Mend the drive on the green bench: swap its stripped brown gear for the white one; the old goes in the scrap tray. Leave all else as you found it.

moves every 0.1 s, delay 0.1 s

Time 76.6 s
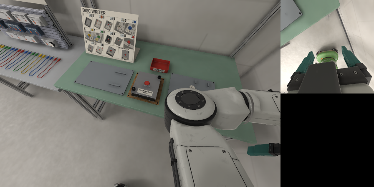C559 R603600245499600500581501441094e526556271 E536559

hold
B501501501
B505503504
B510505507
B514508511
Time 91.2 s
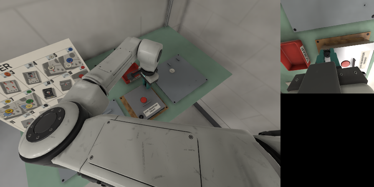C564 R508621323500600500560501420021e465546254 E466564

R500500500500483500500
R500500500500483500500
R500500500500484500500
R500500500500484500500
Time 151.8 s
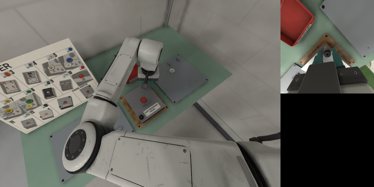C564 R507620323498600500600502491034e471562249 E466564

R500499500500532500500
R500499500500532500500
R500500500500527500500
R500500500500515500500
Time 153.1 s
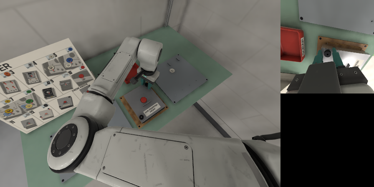C564 R507620323499600501581502441034e468556250 E466564

hold
R501500500500500500496
hold
R500500500500500500496
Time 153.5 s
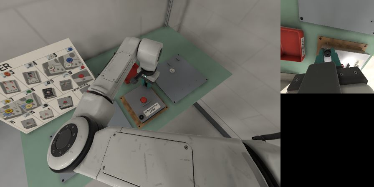C564 R507620323499600501581502441026e468556250 E466564

hold
R500500500500500500496
hold
R500500500500500500496
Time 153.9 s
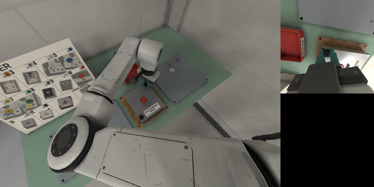C564 R507620323499600501581501441021e468556250 E466564

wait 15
R500500500500494500500
R500500500500479500500
R500499500500465500500
R500499500500459500500
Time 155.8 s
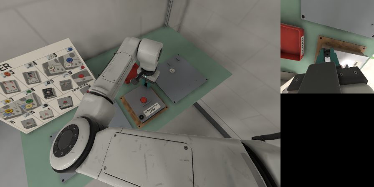C564 R508620323499600501588501452021e469557250 E466564

R500499500500459500500
R500499500500459500500
R500499500500458500500
R500499500500458500500
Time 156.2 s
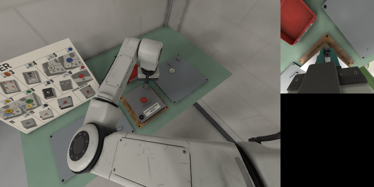C564 R508620323499600500600501509021e472565248 E466564

R500499500500459500500
R500499500500459500500
R500499500500459500500
R500499501500458500500
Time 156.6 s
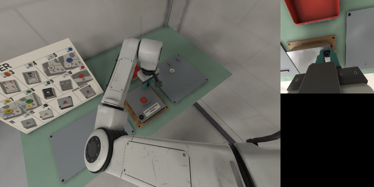C564 R507620323499600499577502564021e477573247 E466564

R500499500500458500500
R500499500501459500500
R500500500501459500500
R500500500500459500500
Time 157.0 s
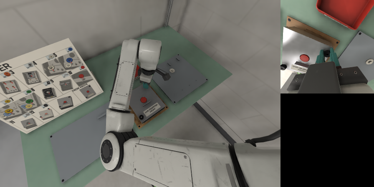C564 R507620323500600498528502596021e484582247 E466564

R500500500500458500500
R500500500500458500500
R500499500500459500500
R500499500500459500500
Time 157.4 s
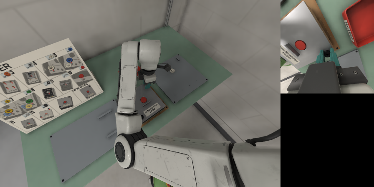C564 R507620323501600499468502595021e492590247 E466564

R500500500500459500500
R500499500500465500500
R500500500500480500500
hold
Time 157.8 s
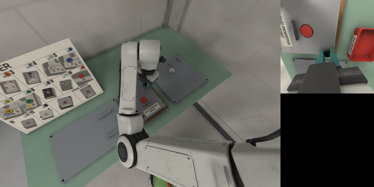C564 R507620323501600499423502563021e493591247 E466564

hold
R500500500500500500500
R500499500
Re495496499
R500500500e500500500
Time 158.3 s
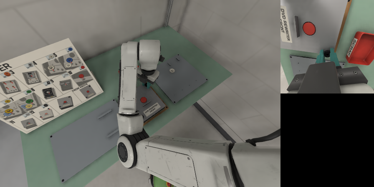C564 R507620323501600499419502558021e493591247 E466564

Re499499500
hold
hold
hold
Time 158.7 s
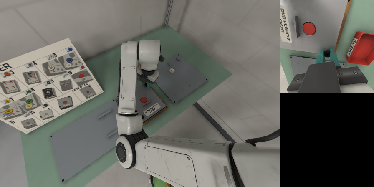C564 R507620323501600499419502558021e492590247 E466564

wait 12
R500500499500500500515
R500500499500500500513
hold
hold
hold
hold
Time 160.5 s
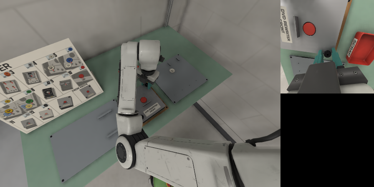C564 R507620323501600499419502558034e492590247 E466564

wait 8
R500499500500500500496
hold
hold
R500500500
R500500500500500500496
hold
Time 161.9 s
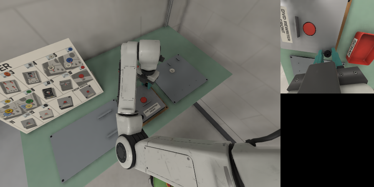C564 R507620323501600499419502558030e492590247 E466564

R500500500500500500496
hold
R500500500500500500496
hold
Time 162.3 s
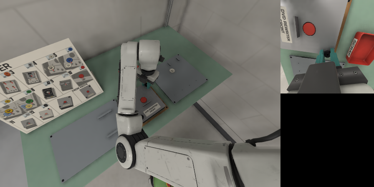C564 R507620323501600499419502558022e492590247 E466564

R500499500500500500496
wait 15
R500500500500500500515
R500500500500500500512
hold
hold
hold
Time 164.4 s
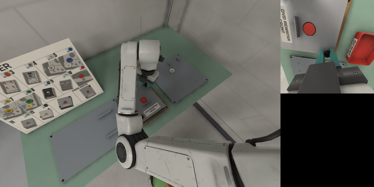C564 R507620323502600499419502558021e492590247 E466564

hold
hold
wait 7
R500499500500503500500
R500499500500514500500
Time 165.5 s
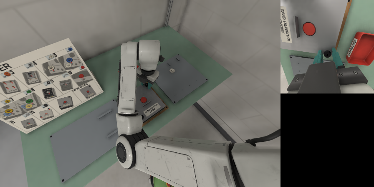C564 R507620323502600499419502559033e492590247 E466564

R500500500500525500500
R500500500500531500500
R501500499500532500500
R500499500501532500500
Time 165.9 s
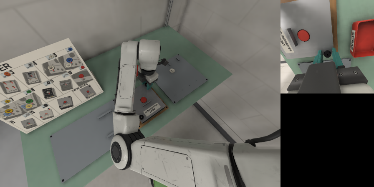C564 R507620323501600499445502583033e489587247 E466564

R500499500501532499500
R500499500500532499500
R500500499500532500500
R500500499500532500500
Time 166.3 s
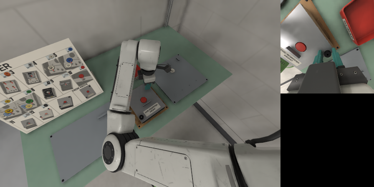C564 R507620323501600499488501599033e484582246 E466564

R500500500500532500500
R500499501500532500500
R500500501500532500500
R500500500500532499500
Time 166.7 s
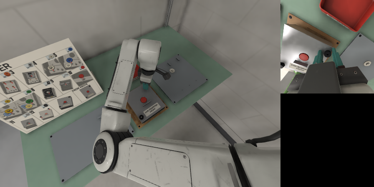C564 R507620323500600499534501594033e480577246 E466564

R500500500500532499500
R501499499501532500500
R500499499501532500500
R500499500500532500500
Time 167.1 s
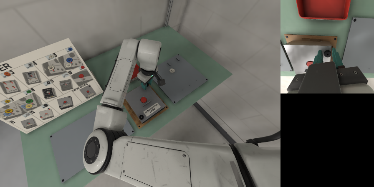C564 R508620323500600499573501569033e476572247 E466564

R500500500500532500500
R500500500500532500500
R500500499500532499500
R500499500500532499500
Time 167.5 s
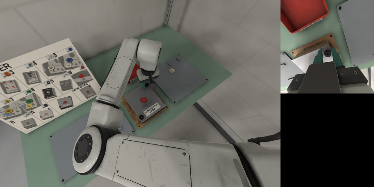C564 R507620323500600499596501529033e473567247 E466564

R501499500500532500500
R500500501501532500500
R500500500501532500500
R500499500500532500500
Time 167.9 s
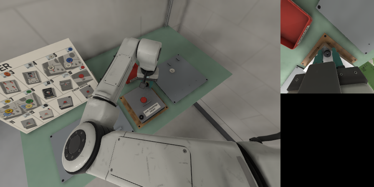C564 R507620323500600500599500483033e471562249 E466564

R501499500500532500500
R500500500500529500500
R500500499500518500500
hold
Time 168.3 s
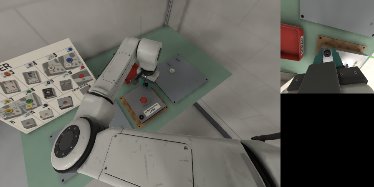C564 R507620322500600500582500443033e469557250 E466564

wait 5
R500500500500500500496
hold
hold
hold
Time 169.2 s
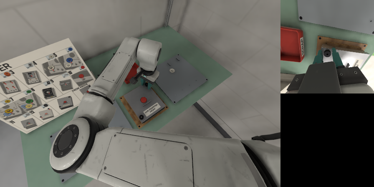C564 R507620322500600500581500442033e468557250 E466564

hold
R500499500500500500496
hold
R500499500500500500496
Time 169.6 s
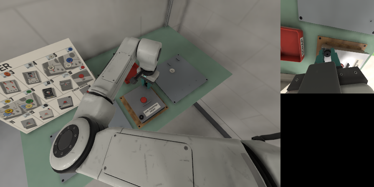C564 R507620322500600500581500442025e468557250 E466564

hold
R500500500500500500496
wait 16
R500500500500499500500
R500500500500493500500
R500500500500487500500
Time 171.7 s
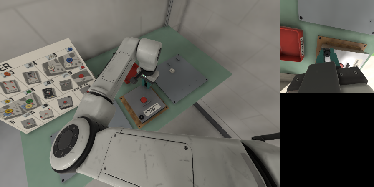C564 R507620322500600500582500443021e468557250 E466564

R500500500500484500500
R500500500500484500500
R500500500500484500500
R500500500500484500500
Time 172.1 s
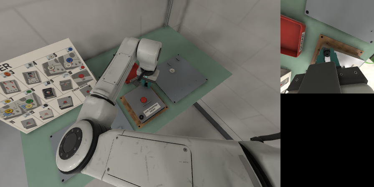C564 R507620322500600500593500463021e469559249 E466564

R500500500500484500500
R500499500500484500500
R500499500500484500500
R500499500500484500500
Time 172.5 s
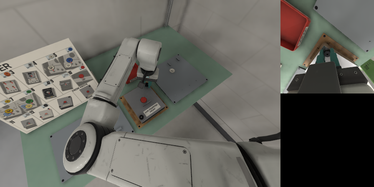C564 R508620322500600500599500485021e471562248 E466564

R500499500500484500500
R500499500500484500500
R500499500500484500500
R500499500500484500500
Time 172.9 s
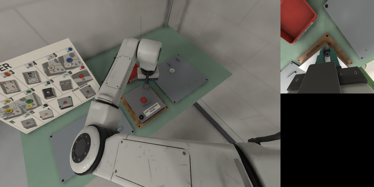C564 R508620323500600500600500508021e472565248 E466564

R500499500500484500500
R500500500500484500500
R500500500500484500500
R500499500499485500500
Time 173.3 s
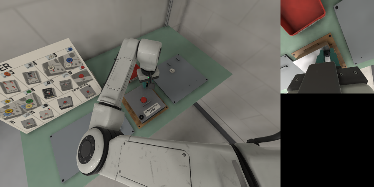C564 R508620323500600500595500531021e474569247 E466564

R500499500499491500500
R500500500500497500500
hold
hold
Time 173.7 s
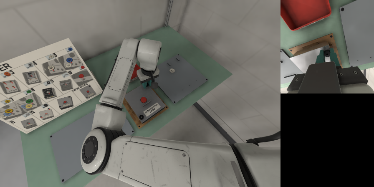C564 R508620323500600499591500541021e475571247 E466564

R500500500500497500500
R500499500500483500500
R500499500500469500500
R500499500500463500500
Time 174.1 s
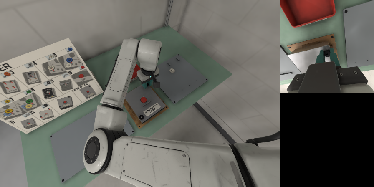C564 R508620323500600499583500555021e476572247 E466564

R500499501500462500500
R500499501500461500500
R500499500500461500500
R500499500499461500500
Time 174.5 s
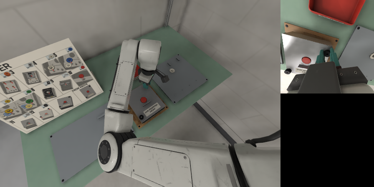C564 R508620323501600499542501591021e482580246 E466564

R500500500499462500500
R500500500500462500500
R500500500500461501500
R500500500499461501500
